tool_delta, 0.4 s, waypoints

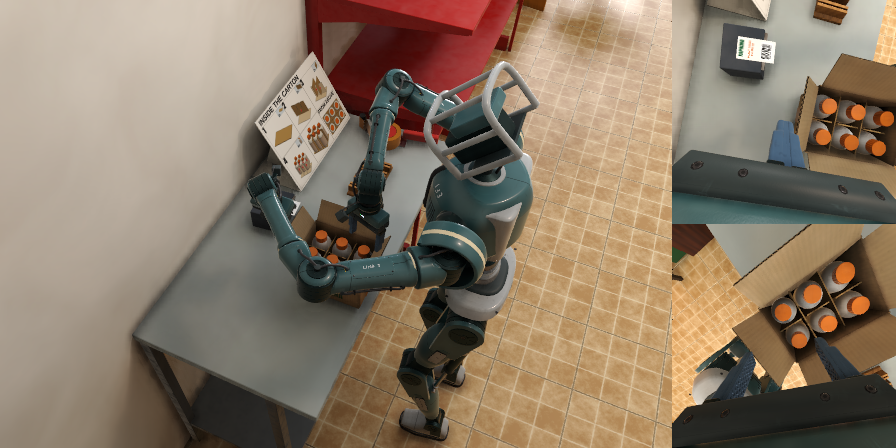R 66 1314 1012, -4 100 -6, -72 1 70, 82. L -169 1321 1094, 14 94 31, 91 0 -42, 0. Base. Camera 2432, -1 78 63, 100 1 0

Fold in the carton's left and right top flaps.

R476493501503506469512 L499503521500500500500 B500500500
